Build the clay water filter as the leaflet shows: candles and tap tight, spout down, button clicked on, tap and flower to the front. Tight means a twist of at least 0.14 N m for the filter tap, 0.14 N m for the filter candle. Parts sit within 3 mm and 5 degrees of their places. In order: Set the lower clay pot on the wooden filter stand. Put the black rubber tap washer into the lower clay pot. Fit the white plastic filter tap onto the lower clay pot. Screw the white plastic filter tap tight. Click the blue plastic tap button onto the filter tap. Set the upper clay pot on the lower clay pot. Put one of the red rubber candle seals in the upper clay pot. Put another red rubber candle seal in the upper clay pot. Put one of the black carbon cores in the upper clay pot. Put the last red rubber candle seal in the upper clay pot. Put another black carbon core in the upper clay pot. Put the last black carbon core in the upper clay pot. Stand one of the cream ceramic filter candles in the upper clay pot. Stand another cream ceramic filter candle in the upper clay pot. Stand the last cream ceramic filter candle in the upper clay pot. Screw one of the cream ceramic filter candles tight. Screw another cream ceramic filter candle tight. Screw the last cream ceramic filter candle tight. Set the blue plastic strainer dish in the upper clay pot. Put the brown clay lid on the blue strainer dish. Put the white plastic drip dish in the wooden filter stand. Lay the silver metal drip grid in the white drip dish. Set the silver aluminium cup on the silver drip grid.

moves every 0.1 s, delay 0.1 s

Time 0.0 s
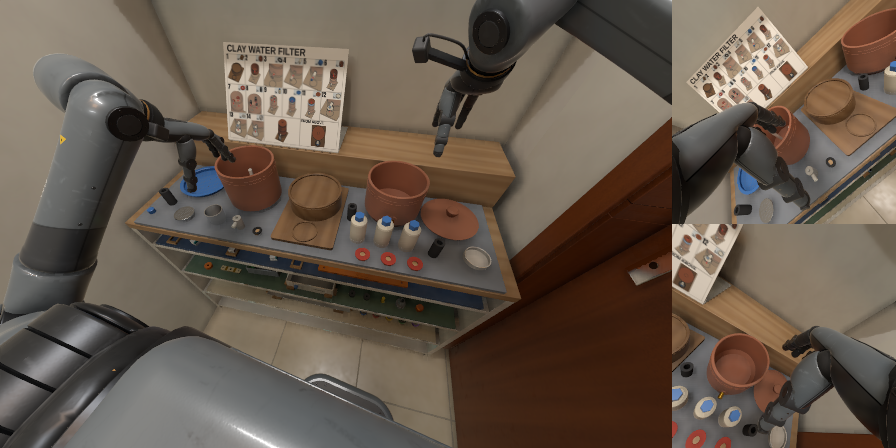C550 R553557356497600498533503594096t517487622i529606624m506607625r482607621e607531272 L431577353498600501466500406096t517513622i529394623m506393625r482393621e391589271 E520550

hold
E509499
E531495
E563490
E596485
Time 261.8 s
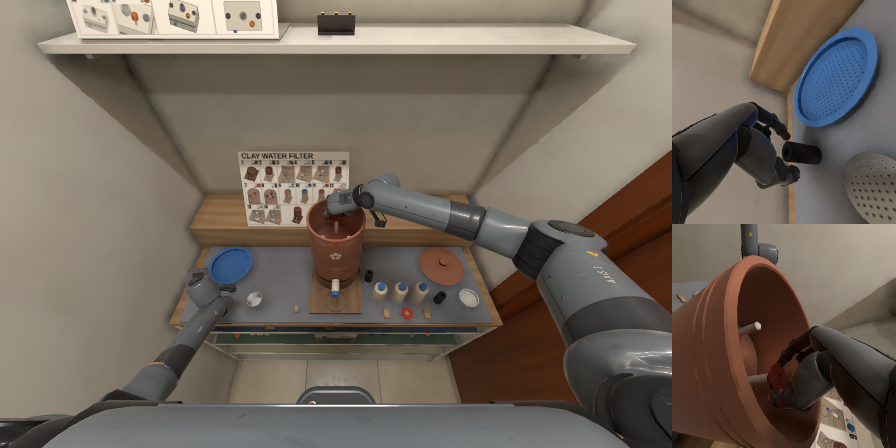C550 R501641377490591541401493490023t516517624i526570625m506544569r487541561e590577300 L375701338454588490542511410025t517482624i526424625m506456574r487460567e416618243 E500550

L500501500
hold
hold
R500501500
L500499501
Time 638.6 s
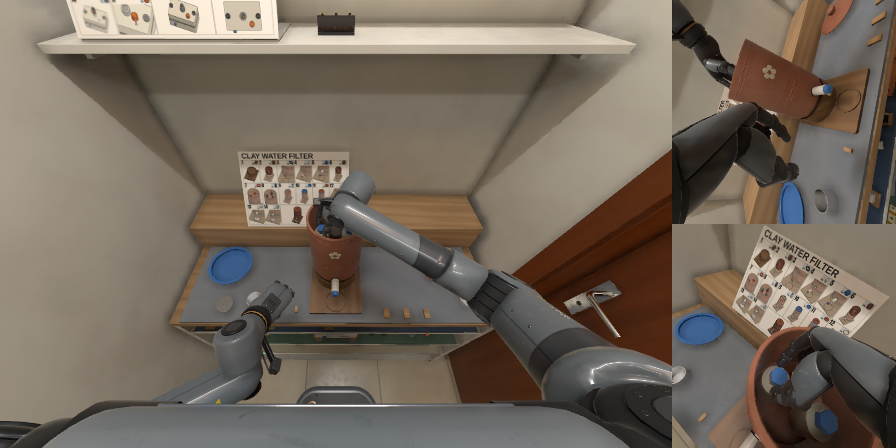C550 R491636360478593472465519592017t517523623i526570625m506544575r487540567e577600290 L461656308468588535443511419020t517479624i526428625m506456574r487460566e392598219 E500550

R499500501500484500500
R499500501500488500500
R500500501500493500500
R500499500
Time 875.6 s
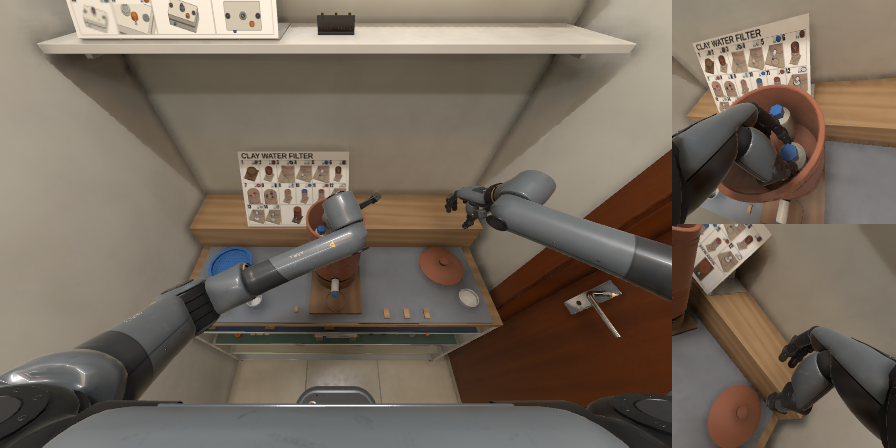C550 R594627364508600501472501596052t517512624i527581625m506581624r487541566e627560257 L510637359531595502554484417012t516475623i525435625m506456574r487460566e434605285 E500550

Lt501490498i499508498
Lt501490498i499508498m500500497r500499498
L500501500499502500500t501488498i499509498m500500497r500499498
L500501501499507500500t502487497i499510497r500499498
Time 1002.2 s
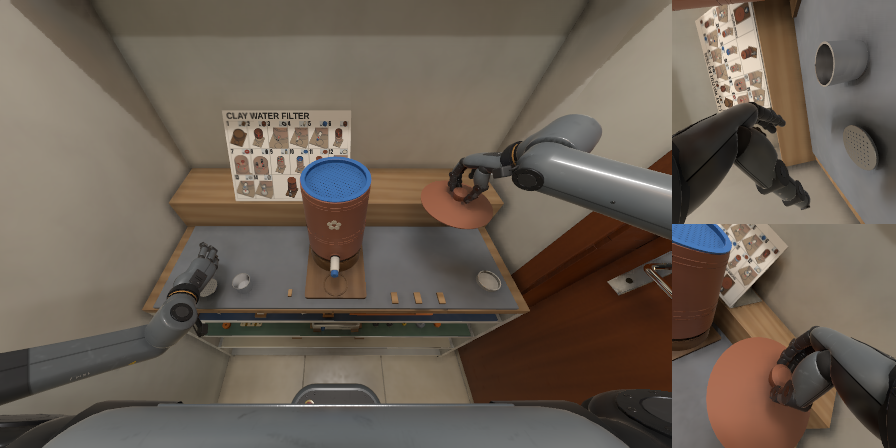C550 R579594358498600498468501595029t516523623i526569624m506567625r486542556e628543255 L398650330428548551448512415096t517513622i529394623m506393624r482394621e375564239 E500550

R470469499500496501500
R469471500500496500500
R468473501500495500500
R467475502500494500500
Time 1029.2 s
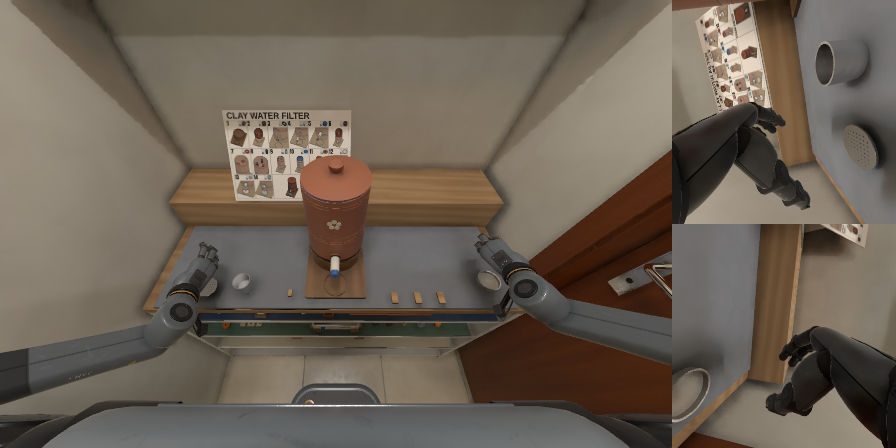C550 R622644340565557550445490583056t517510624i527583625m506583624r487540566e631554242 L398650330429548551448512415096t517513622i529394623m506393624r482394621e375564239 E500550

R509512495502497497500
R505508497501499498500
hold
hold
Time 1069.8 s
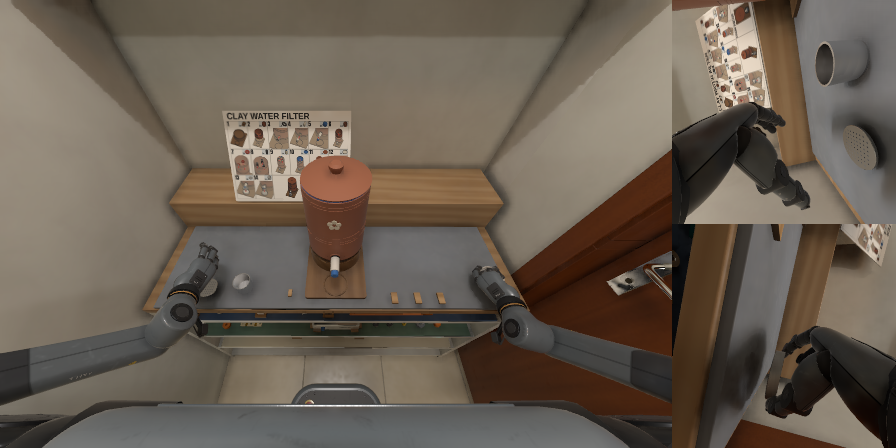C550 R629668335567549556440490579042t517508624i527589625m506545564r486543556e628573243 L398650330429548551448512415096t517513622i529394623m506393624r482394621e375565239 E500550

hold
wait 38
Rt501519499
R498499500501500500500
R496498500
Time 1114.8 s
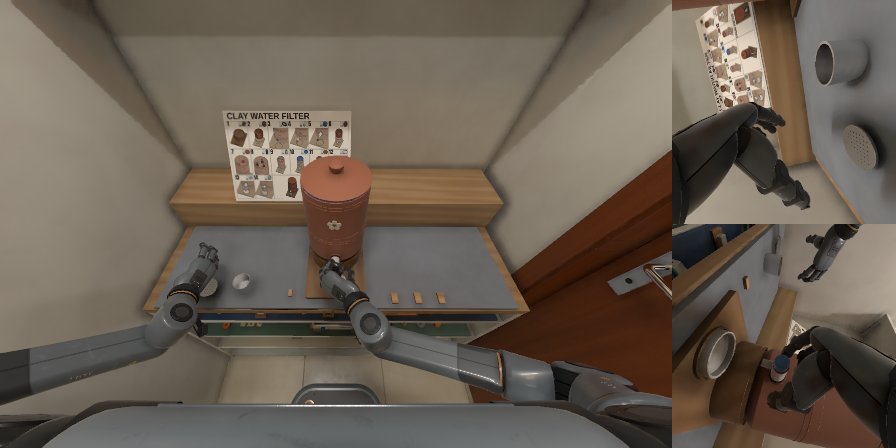C550 R504649331518543588404487525030t517514624i526578625m506544575r487540567e600609254 L398650330429548551448512415096t517513622i529394623m506393624r482394621e375565239 E500550

Ri500498500
hold
Ri500498501
hold
hold
hold
hold
hold
hold
Ri500498499
hold
hold
hold
hold
hold
hold
hold
hold
hold
Ri500498500
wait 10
Ri500498501
hold
hold
Ri500498500
Ri500498499
hold
R502500500
hold
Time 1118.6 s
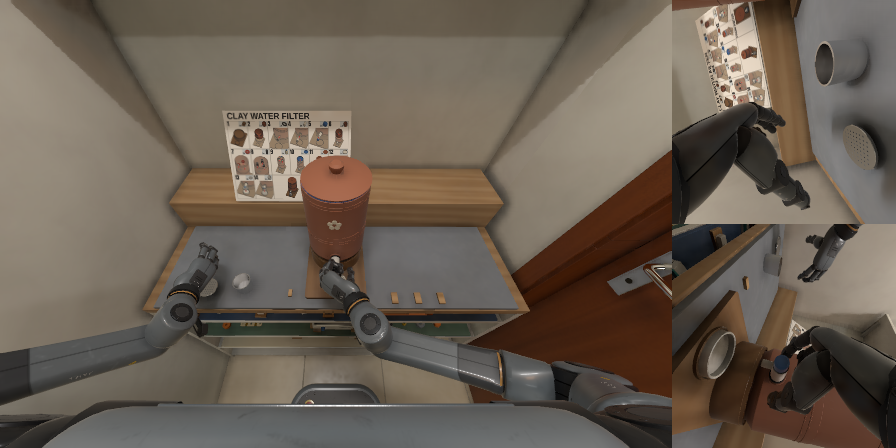C550 R504649331518543588404487525030t517514624i526578625m506544575r487540567e600609254 L398650330429548551448512415096t517513622i529394623m506393624r482394621e375565239 E500550

hold
hold
hold
hold
hold
hold
hold
hold
Ri500496499
hold
hold
hold
hold
Ri500496500
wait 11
Ri499495500
hold
R502500499
R503500499
hold
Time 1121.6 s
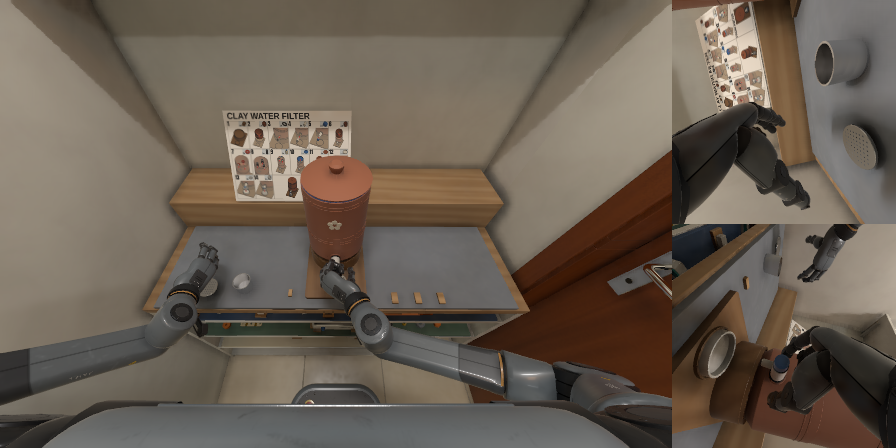C550 R505649330518543589404487525030t517514624i526579625m506544575r487540567e601609254 L398651330429548551448512415096t517513622i529394623m506393624r482394621e375565239 E500550

hold
hold
hold
hold
hold
hold
Ri499494499
hold
Ri499493499
hold
hold
hold
hold
hold
hold
Ri499492499
hold
hold
hold
hold
hold
hold
hold
hold
Ri499492499
hold
hold
hold
R503500500
hold
Ri499491499
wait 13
Ri499491499
hold
hold
hold
hold
hold
hold
hold
hold
hold
hold
hold
hold
R504500499i499491499
hold
Ri499490499
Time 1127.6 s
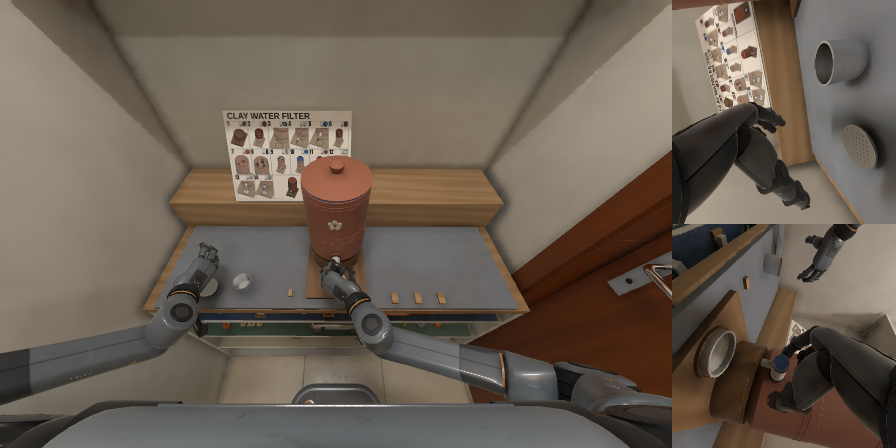C550 R505648330517543589404487525030t517514624i526579625m506544575r487540567e601609254 L398651330429548551448512415096t517513622i529394623m506393624r482394621e375565239 E500550

hold
hold
hold
hold
Ri499489498
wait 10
Ri499489499
hold
hold
Ri499489498
R504501500
hold
hold
hold
hold
hold
hold
hold
hold
Ri499488499
hold
hold
hold
hold
Ri499489498
hold
hold
hold
Ri499489498
hold
hold
hold
hold
hold
hold
hold
hold
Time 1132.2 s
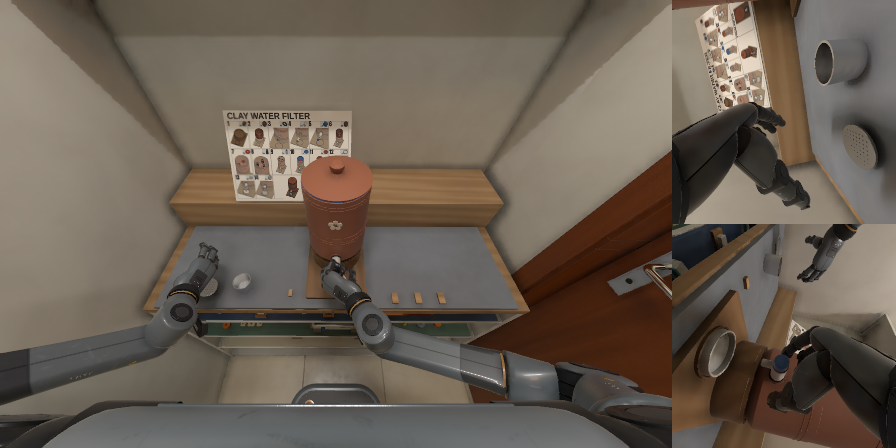C550 R505649330517543589404487525030t517514624i526578625m506544575r487540567e601609254 L398651330429548551448512415096t517513622i529394623m506393624r482394621e375565239 E500550

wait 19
Ri499490499
hold
hold
hold
hold
hold
hold
hold
hold
hold
hold
hold
Ri499490498
hold
hold
hold
hold
hold
Ri499490499
hold
hold
hold
hold
hold
hold
hold
hold
hold
hold
hold
hold
hold
hold
hold
hold
hold
hold
Ri499491499
hold
hold
R502500500
R501501500
R499501499
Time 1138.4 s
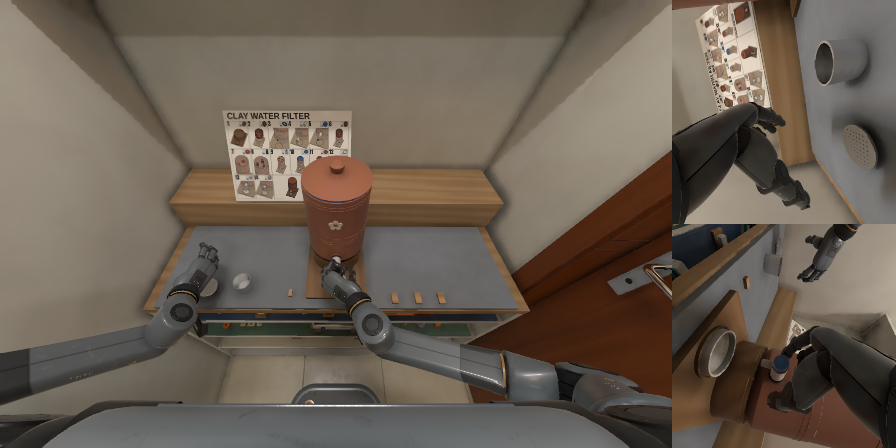C550 R505649330517543589404487525029t517514624i526577625m506544575r487540567e601609254 L398651330429548551448512415096t517513622i529394623m506393624r482394621e375565239 E500550

R498500499
R497500498
R496500495i499495499
R497500490
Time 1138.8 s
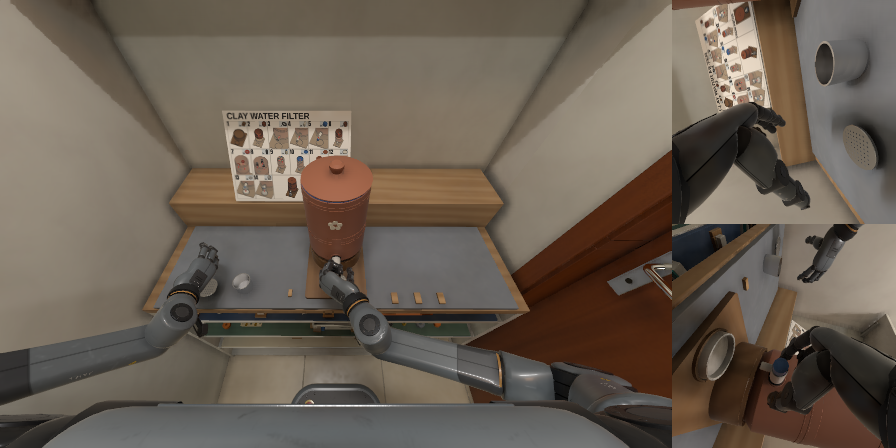C550 R503649330518543588404487526027t517514624i526572624m506544575r487540567e600610253 L398650330429548551448512415096t517513622i529394623m506393624r482394621e375565239 E500550

R499499486i500499500
R500499482i500501500
R500498478i500503501
R502496476i500505501e507497490
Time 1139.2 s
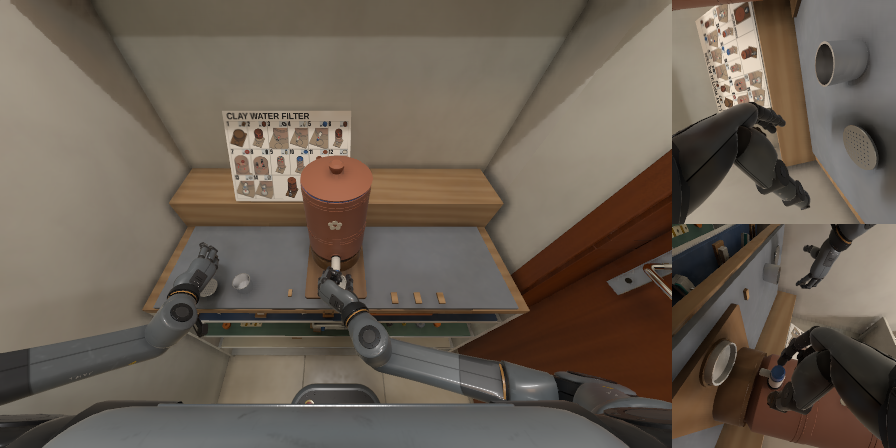C550 R503648322518543588404487525027t517514624i526572624m506544575r487540567e601610249 L398650330429548551448512415096t517513622i529394623m506393624r482394621e375565239 E500550

R504495475500499500500i500506501
R511495477500496500500t500497500i501507500
R520494481500494500500t500499500i500502500
R531492488500491500500t500494500i500506500
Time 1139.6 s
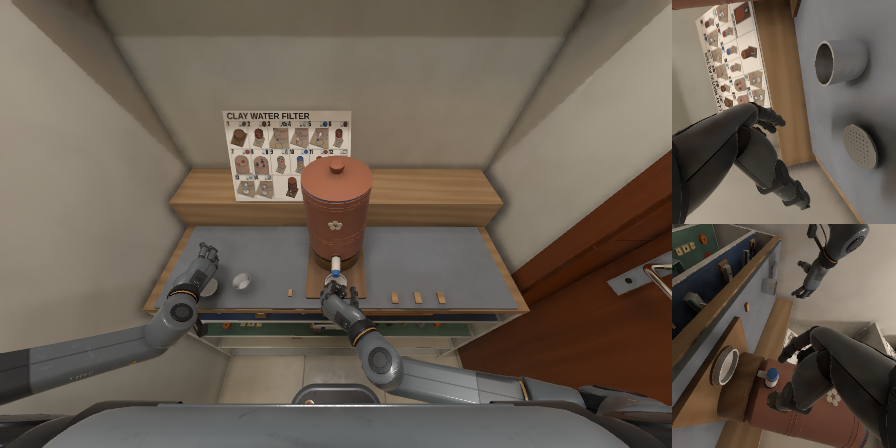C550 R508646312513543589403487520032t517513624i527580625m506544575r487540567e609604245 L398650330429548551448512415096t517513622i529394623m506393624r482394621e375565239 E500550

R539491494500488500500t500498500i500502500
R542491501500486500500t500493500i500507500
R542492507500486500500t500498500i500502500
R541495513500486500500t500493500i500507500
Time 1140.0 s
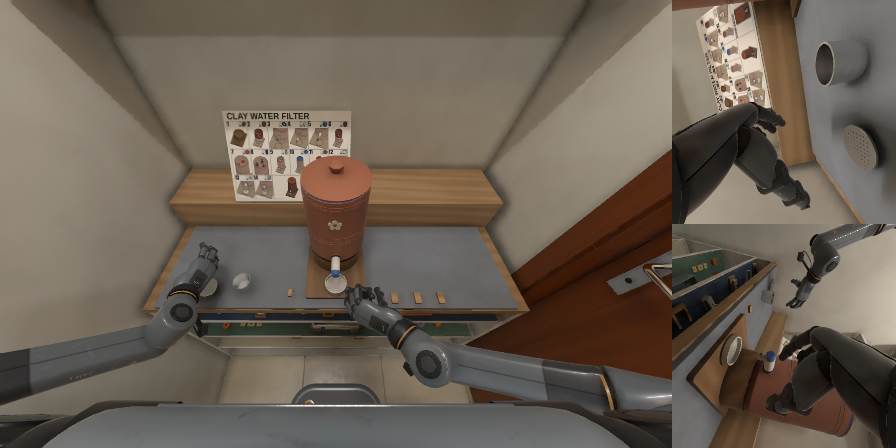C550 R525642312495543590401487501040t516508624i527585625m506544575r487540567e625579248 L397650330428548551448512415096t517513622i529394623m506393624r482394621e375565239 E500550

R541496519500486500500t500497500i500503500
R541497522500486500500t501492500i501508500
R542497523500486500500t500496500i500504500
R540497521499487500500t500492500i501508500
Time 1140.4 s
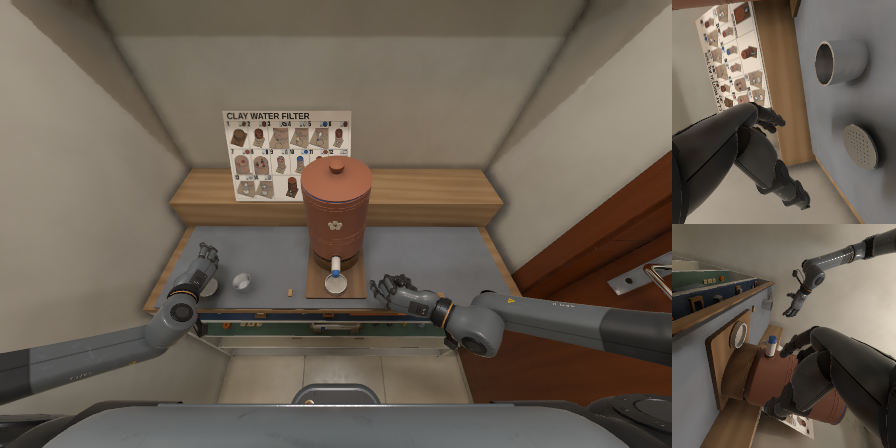C550 R542640320476542587403487480050t517501624i528592626m506544575r487540567e628557255 L398650330429548551448512415096t517513622i529394623m506393624r482394621e375565239 E500550

R535497519499488499500t500496500i500504500
R525498515499491499500t500492499i501508499
R515498510500494500500t500490498i501510498
R506499505
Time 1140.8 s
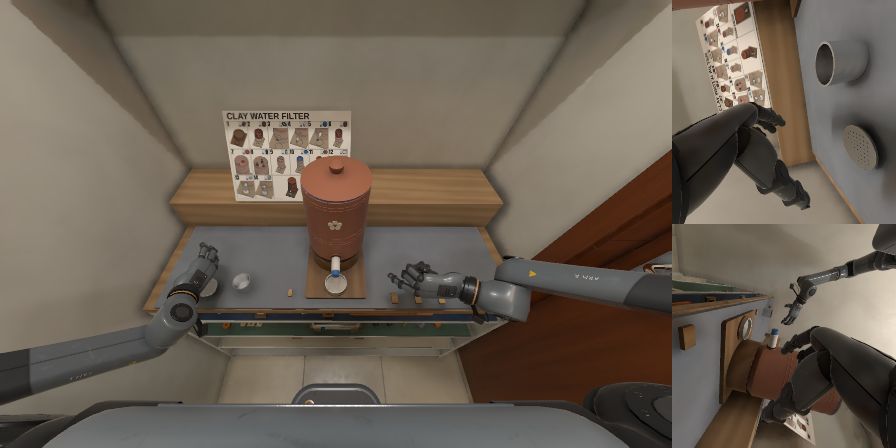C550 R553639326464543583407487466063t517493623i529601625m506544575r487540567e628550258 L398650330429548551448512415096t517513622i529394623m506393624r482394621e375565239 E500550

hold
hold
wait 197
Lm500507501r500501500
Lm500533495r502519501
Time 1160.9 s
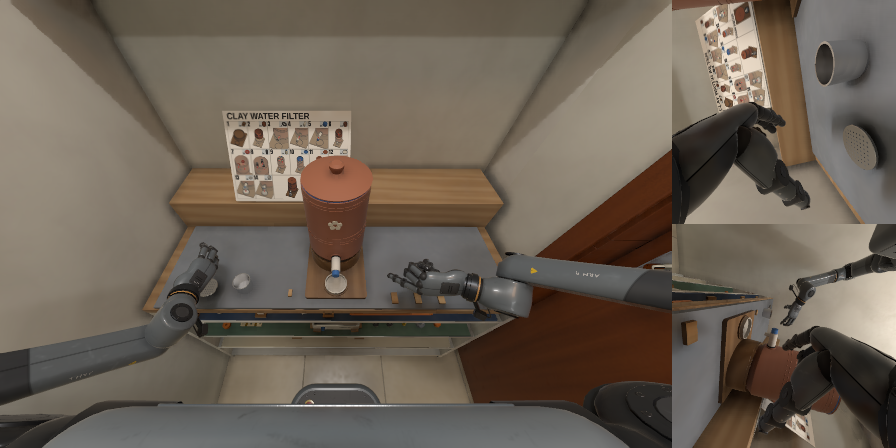C550 R553639327464543583407487466071t516487622i529606623m506544575r487540567e628550258 L398650330429548551448512415096t517513622i529394623m506393624r482394621e375565239 E500550

Lm500556474r504550488
Lm500552457r505562459
Lm500529461r503544448
Lm500509478r501517459
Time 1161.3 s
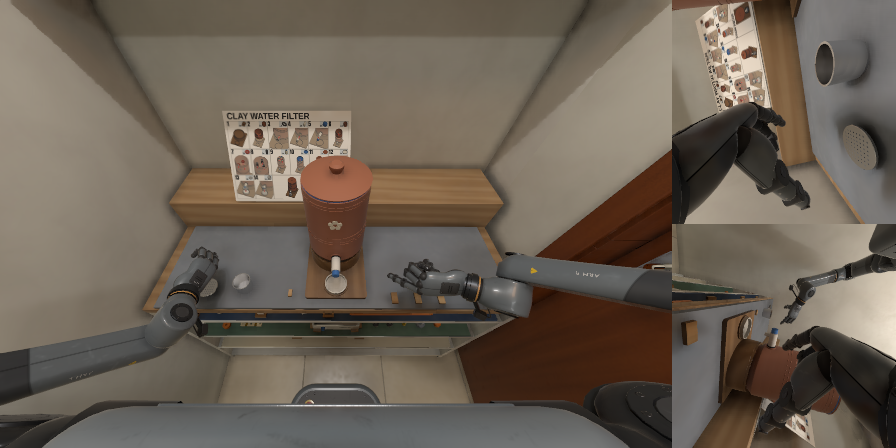C550 R553639327464543583407487466071t516487622i529606623m506544575r487540567e628550258 L398650330429548551448512415073t517513622i529394623m506452592r487453596e375565239 E500550

Lm500503492r500502482
Lm500501494
Lr500500498
hold
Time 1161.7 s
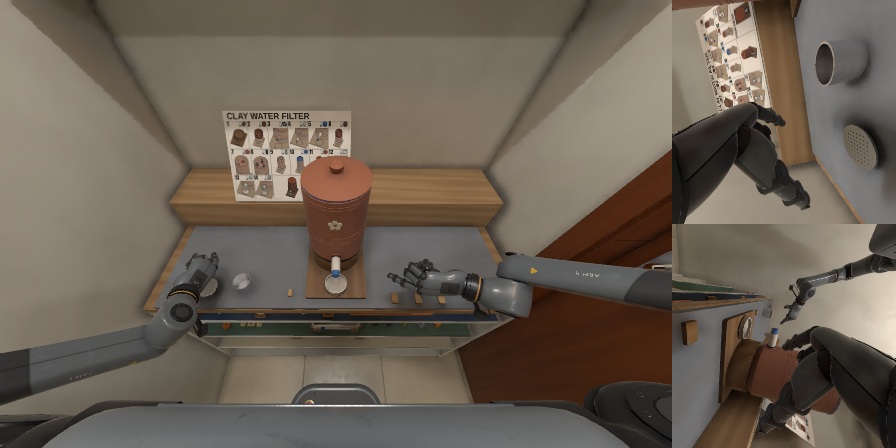C550 R553639327464543583407487466071t516487622i529606623m506544575r487540567e628550258 L398650330429548551448512415071t517513622i529394623m506457576r487460567e375565239 E500550

hold
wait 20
Lt500494502i500502501
L500503499501501500500t500499501i500501501
L500507498501502501500t500497501i500504501
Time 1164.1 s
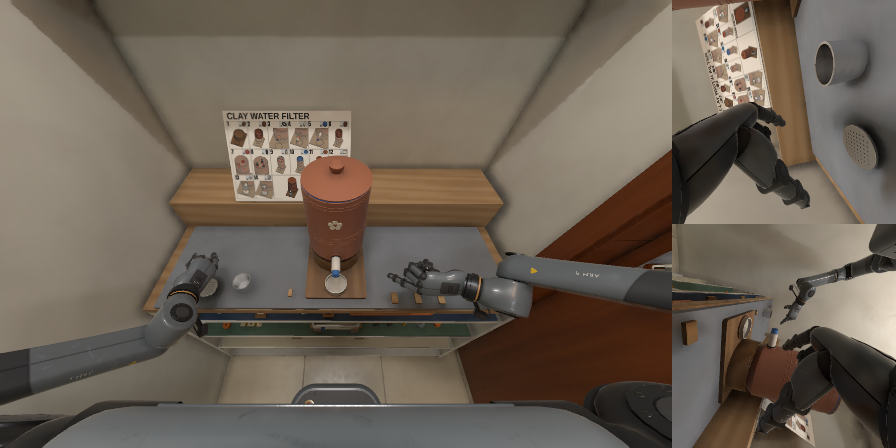C550 R553639327464543583407487466071t516487622i529606623m506544575r487540567e628550258 L398651330429548551448512416068t517510623i529395624m506456575r487460567e375565239 E500550

L500514495501504502500
L500519494502506503500t500494501
L499524493503507503500t500496501i500502500
L499527492503508503500t500492502i500502501m500500499
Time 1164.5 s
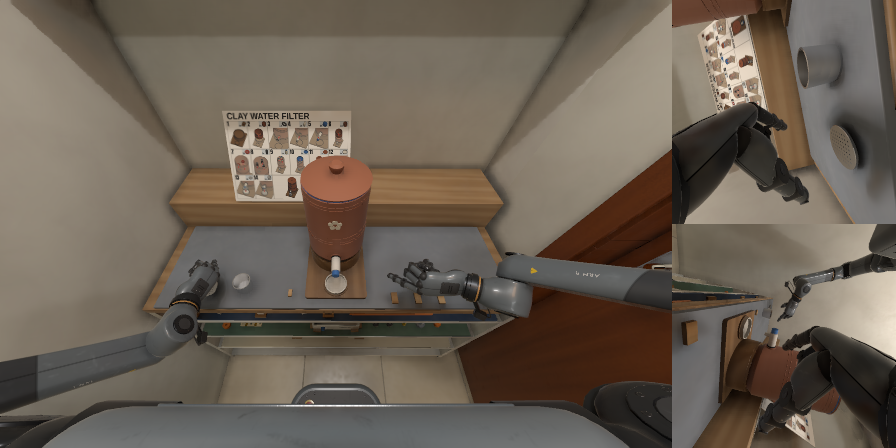C550 R553639327464543583407487466071t516487622i529606623m506544575r487540567e628550258 L397659328431543558440512421060t517506623i528403626m506456575r487460567e376570239 E500550

L499526493502507503500t499497500i500497499m500499500
L499523495502505502500t499497499i500498498m500500501
L498519497501503501500t500499499m500500501
L499515499500502501500i500502499
